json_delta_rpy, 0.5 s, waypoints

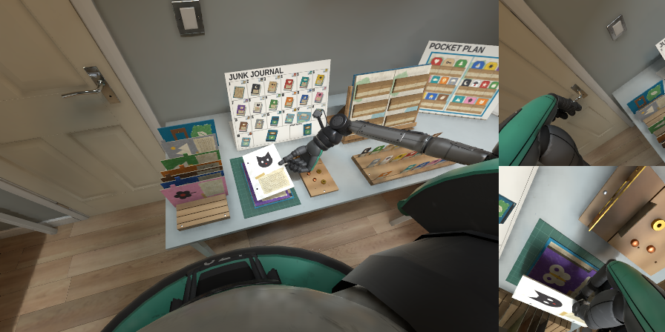R 401 -223 60, -2 97 -23, -9 -23 -97, 0, tips 15 40 124, 16 52 126, 6 45 63, -10 43 56, -22 42 51. L 406 274 507, 0 0 -100, -100 0 0, 96, tips 15 12 123, 21 -106 124, 4 -106 125, -13 -107 122, -28 -104 102. Base. Head -14 54. Camera 83 -18 577, 54 -14 -83, -25 -97 1

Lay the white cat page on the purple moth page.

{"right": {"position": {"x": -4.7, "y": -4.5, "z": -10.6}, "rotation": {"roll": 1.4, "pitch": 1.6, "yaw": -1.9}, "thumb": {"thumb_x": 1.2, "thumb_y": 8.2, "thumb_z": -2.7}, "index": {"index_x": 1.3, "index_y": -8.6, "index_z": -3.0}, "middle": {"middle_x": 0.0, "middle_y": 0.0, "middle_z": -0.1}, "ring": {"ring_x": -0.1, "ring_y": 0.2, "ring_z": 0.0}, "little": {"little_x": 0.6, "little_y": -0.9, "little_z": 0.6}}, "left": {"position": {"x": 0.1, "y": 0.4, "z": -0.1}}, "base": {"forward": -0.1, "left": -0.1, "turn_left": 0.0}}
